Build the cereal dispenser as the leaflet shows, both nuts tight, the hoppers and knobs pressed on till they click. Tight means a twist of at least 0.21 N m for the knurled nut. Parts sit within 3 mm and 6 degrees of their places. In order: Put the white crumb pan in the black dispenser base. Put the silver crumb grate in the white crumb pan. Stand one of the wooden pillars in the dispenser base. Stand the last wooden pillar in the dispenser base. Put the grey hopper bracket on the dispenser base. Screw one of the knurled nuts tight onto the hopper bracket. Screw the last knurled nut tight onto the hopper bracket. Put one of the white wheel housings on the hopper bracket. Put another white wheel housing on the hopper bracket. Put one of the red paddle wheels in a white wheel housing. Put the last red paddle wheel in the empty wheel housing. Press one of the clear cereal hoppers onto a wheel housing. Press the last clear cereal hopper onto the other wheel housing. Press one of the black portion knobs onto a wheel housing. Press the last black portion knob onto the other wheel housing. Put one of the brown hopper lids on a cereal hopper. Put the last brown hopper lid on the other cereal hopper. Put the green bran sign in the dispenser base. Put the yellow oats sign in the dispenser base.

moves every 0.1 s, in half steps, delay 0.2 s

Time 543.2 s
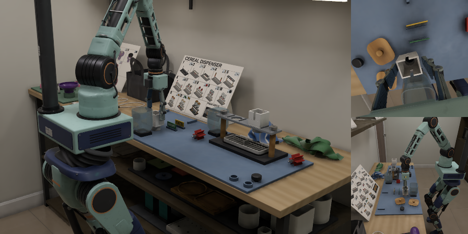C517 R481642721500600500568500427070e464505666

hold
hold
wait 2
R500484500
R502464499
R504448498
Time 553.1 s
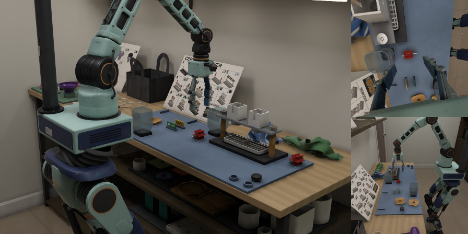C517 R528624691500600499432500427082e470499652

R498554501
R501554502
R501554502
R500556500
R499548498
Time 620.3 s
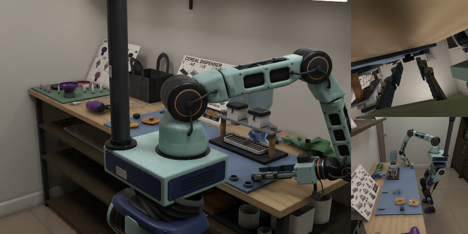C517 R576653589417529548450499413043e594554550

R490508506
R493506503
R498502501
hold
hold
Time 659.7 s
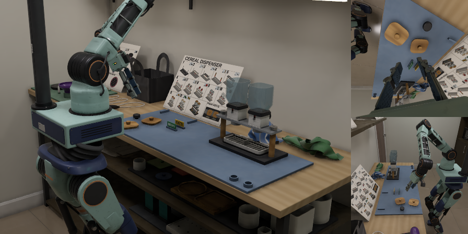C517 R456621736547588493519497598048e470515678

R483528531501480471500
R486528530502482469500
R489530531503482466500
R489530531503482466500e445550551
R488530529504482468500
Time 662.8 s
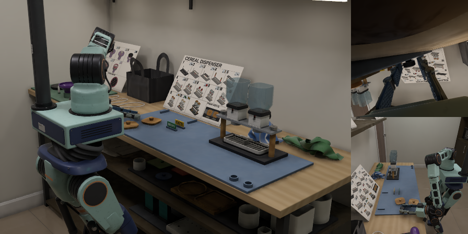C517 R454656760592528529470500595048e426561713

R500500500
hold
hold
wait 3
R500494500
R500488500
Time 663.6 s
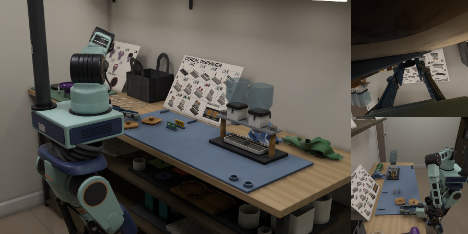C517 R454656760591528529469500595034e426561713

R500486500
R500488500
hold
R500498500
hold
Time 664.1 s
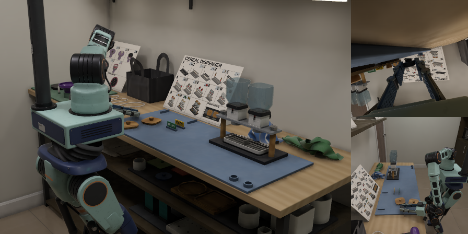C517 R454653760591528529469500595034e426558712

hold
R502480499
R506460498500502500500
R508448494e518456492
R513444490500506500500
R527450480499514503500
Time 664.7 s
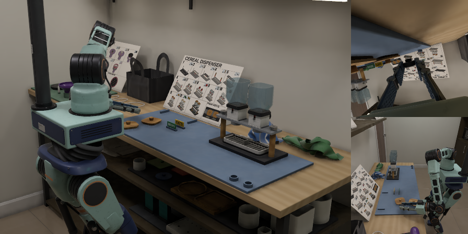C517 R455647759591528529470500595034e427554711

R539460469500524504500
R550468460500530506500
R554470458500534506500
R557470455500536506500e546478485
R556470453500534506500
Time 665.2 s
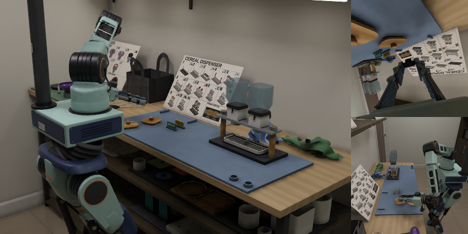C517 R464636752594532512488499599034e435543708

R557468455500536506500
R556468457500536506500
R557472459499532507500
R557476459497528508500e549482477
R557476459494526511500
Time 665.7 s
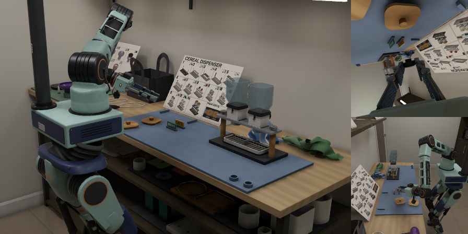C517 R480627740590538482520499598034e447536704

R555480460491522515500
R550482464487514516500
R547486467485510517500
R547490472482506520500
R546494475479500524500
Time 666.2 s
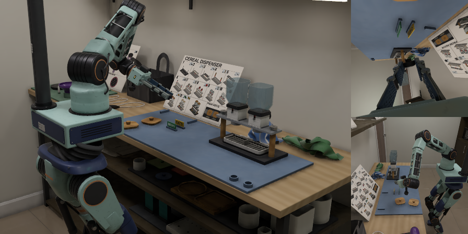C517 R494622730580547462538511592034e459530697

R547496476480496525500
R545494477480496525500e542494472
R545494477478496526500
R544498475478496526500
R542496476478496526500
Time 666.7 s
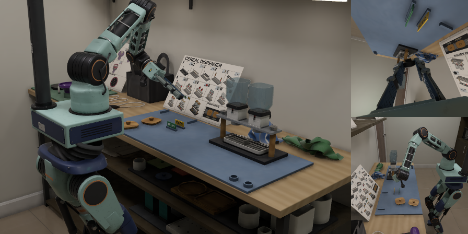C517 R507620723568555452532536588034e470527689

R542494476478496526500
R547494476478494526500
R547494476478494526500
R545492477478496526500
R545492479477496527500
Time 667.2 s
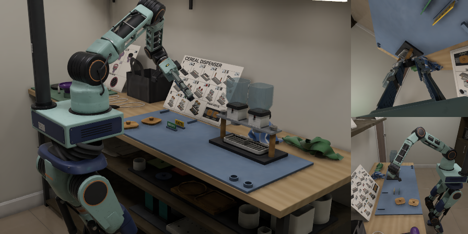C517 R519619717556560443516560579034e478528684

R543494478478494526500
R542496476478494526500
R542494476478494526500
R545494477478496524500
R545494477478496524500e509534511
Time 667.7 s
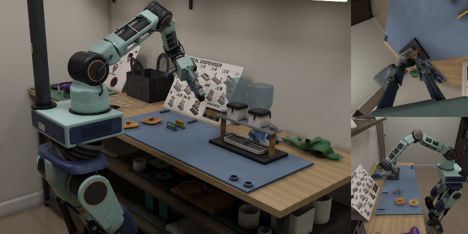C517 R531617710543560432495577564034e485533682

R543496478478494526500e501532517
R547496478479494524500e499534518
R551498477482494520500
R555502477487496516500
R562504477491498510500
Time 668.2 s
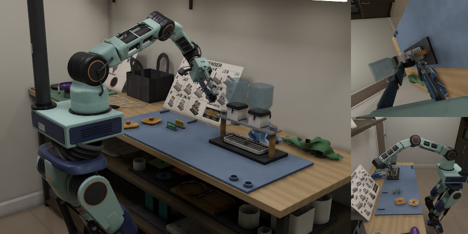C517 R543616704532554422474584547034e487543685

R570506475495498504500
R571508473
R569508469
R564510471
R548512474
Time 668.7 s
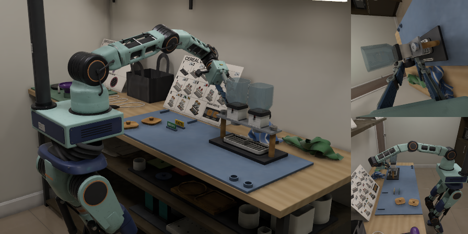C517 R561617697529552419467584542034e491555685

R537514474
R530514473
R526516470
R523512471
R520510475
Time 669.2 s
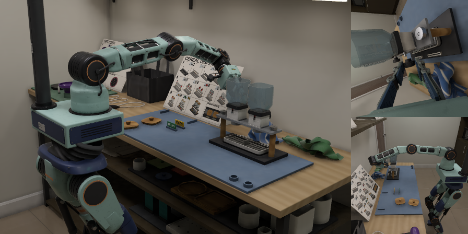C517 R572621690530552420467585542034e495562683

R512506486
hold
hold
hold
R497500497
R493500494
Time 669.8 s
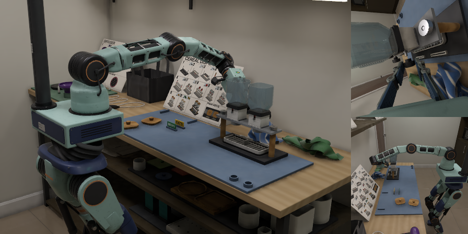C517 R576623686530551420467585542034e498562680

R492498492
R495496493
R497498497
hold
R500500500
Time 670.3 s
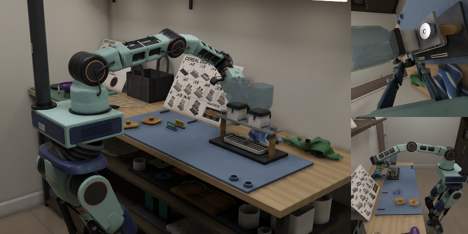C517 R575622684530551420467585542034e498558679

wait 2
R499500498
hold
R497500497
R497502497
R497502497
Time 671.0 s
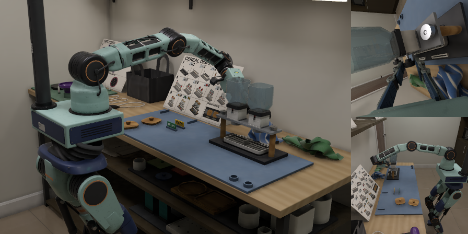C517 R574622684530552420467585542034e498557678

R497500497
R497500497
hold
hold
hold
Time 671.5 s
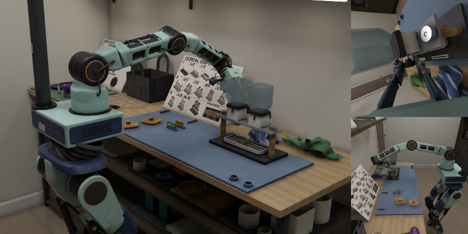C517 R574622683530551420467585542034e498555678

R499500498
R498500496
R496500495
hold
hold
hold
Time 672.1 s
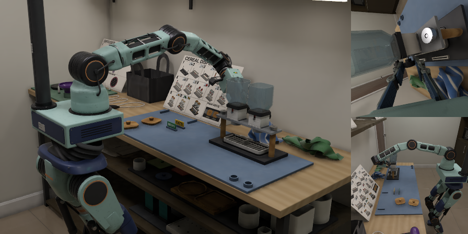C517 R573622683530551420467585542034e498554677

R499500498
R497500497
R496500495
hold
hold
R497500497
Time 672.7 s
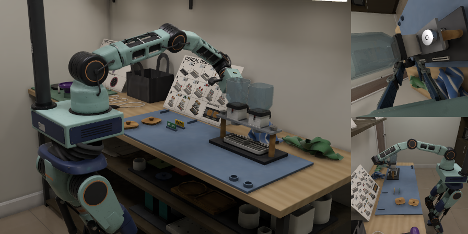C517 R572622682530552420467585542034e498552677

R496502495
R496502495
R496502495499500503497
hold
R497502499500502500500
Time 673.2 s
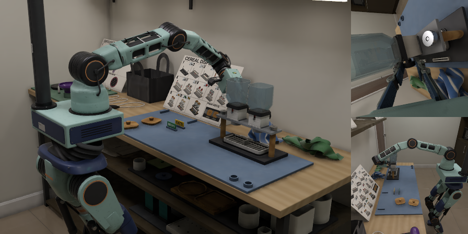C517 R572622682530551420467585542034e498551676

hold
hold
R500502500
R501502502
hold
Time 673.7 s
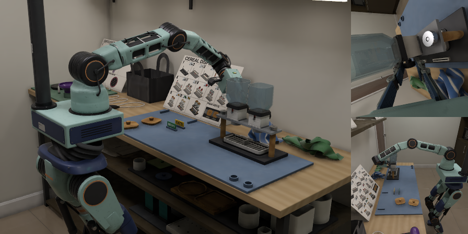C517 R572622682530551420467585542033e498552676

R503500503
hold
hold
hold
R501502502
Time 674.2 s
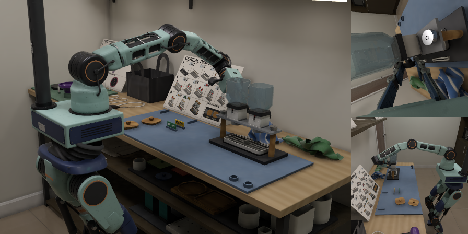C517 R573622682530551419467585542033e498553677

R503502503
R504502505
R504502505
hold
hold
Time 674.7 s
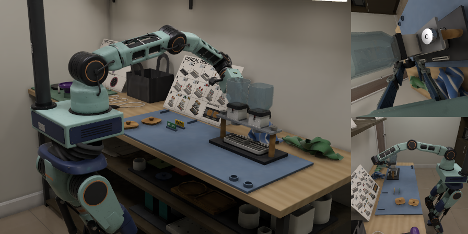C517 R573622682529551419467585542033e498554677

R500502500
R499502498
R497502499
R497502497
hold
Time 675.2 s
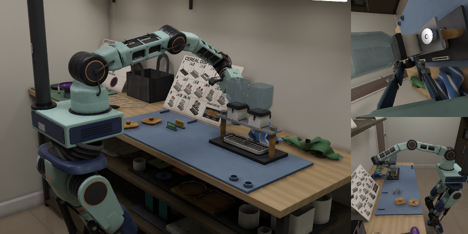C517 R573622682530551419467585542033e498554677

hold
hold
R497502499
hold
hold
hold
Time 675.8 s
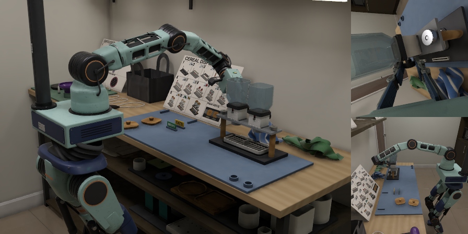C517 R572622682530551419467585542033e498553677

R497502499500500500510
hold
R500502500
hold
hold
hold
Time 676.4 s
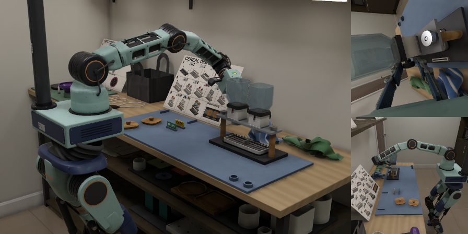C517 R572623682530551420467585542044e498553677

R496490512
R492482527
R485476541
R480474545
R470478543e486506519
R458484539
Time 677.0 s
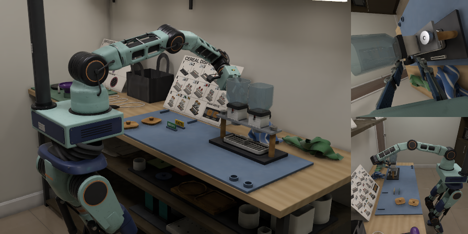C517 R570619687530551420467585542044e496554680

R438488539
R420492542
R417496541503504501500
R424498540506508500495
R432502535513512499500
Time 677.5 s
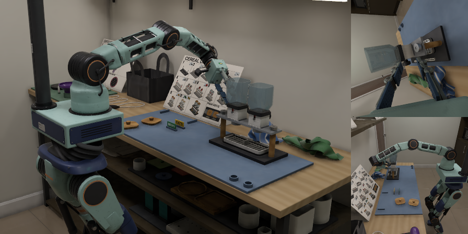C517 R556615698530551420467585542044e491550684

R438504532519516499500e482476508
R445506529523520497500
R449508530524524496500
R449510530526526496500
R449512530529524497500
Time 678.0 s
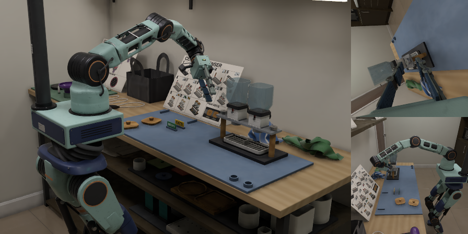C517 R538616708523561424474579556039e486543687

R448510530529524497500
R448508530529526497500
R448508532529526497500
R449508530526524496500
R451510529526524496500
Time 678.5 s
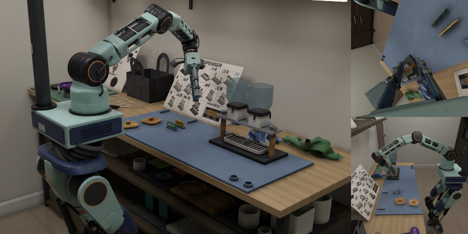C517 R524619716509578439493562578039e485535682

R452512531529524497500
R451512529529524497500
R449510530529526497500
R449510530529526497500
R451510529529524497500
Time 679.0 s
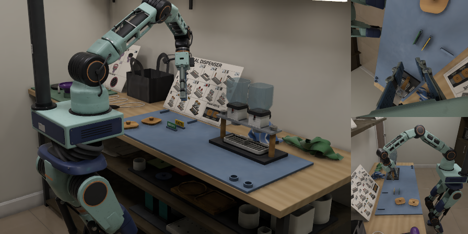C517 R510621724502591459514540591039e484524675

R451508529527524497500
R449508530526524496500
R449510530526524496500
R448514530524522496500e483470481
R445522534521520498500
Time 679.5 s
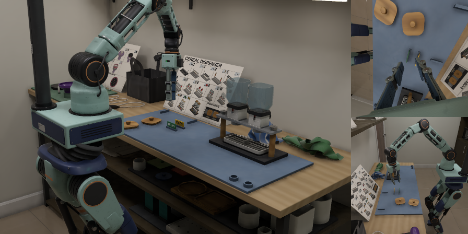C517 R497624732499599484537515592039e479513668

R442532537514518498500
R441544540508516499500
R446552537502512499500
R461558527500508500500
R478556515
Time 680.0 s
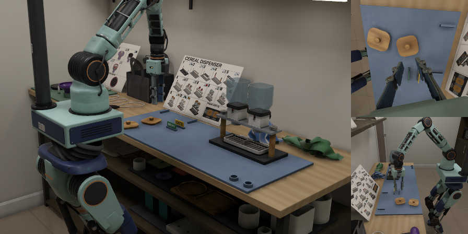C517 R481631741500600500554500584039e474510670

R490548508
R498536505
R501520502
hold
hold
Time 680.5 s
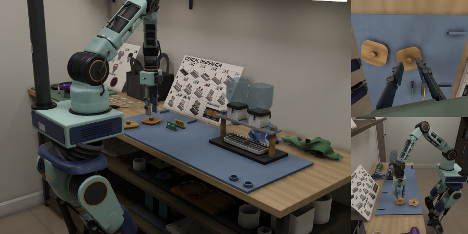C517 R475645745500600500557500582039e474517679

hold
R500512500500502500500
R500526500
R498530501
R499526498
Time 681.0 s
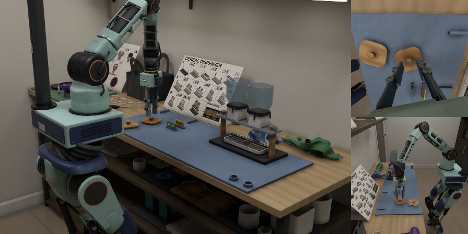C517 R475647745500600500557500582039e474518680

R499514498
hold
hold
R500500500
R500500500500500500478
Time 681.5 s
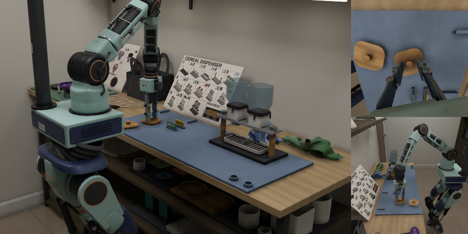C517 R475652745500600500557500582039e474521682

hold
R500500500
hold
hold
hold
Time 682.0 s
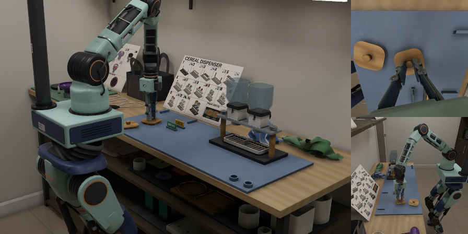C517 R475652745500600500557500582021e474521682

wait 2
R500482500
R502464499
R503448497500502500500
R506444493500504500500
R516438482500512500500
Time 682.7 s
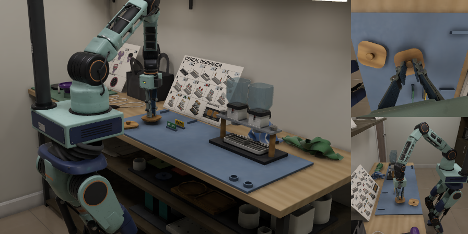C517 R475647745501600500557499582021e474519680

R527442467498518501500
R535444455501524502500
R538448450501528502500
R541446446498532501500
R541444446498532501500
